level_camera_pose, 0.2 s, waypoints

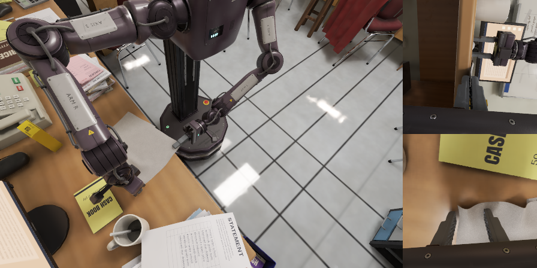R -203 699 157, -1 100 0, -82 -1 57, 43. L -63 712 325, -72 0 -70, 0 -100 0, 2. Camera 712, 5 88 48, 100 -6 0
R449675289499600500418499557043 L484678331428500430500400500002

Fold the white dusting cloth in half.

R447675291500600500418500557040 L484678331428500430500400500001
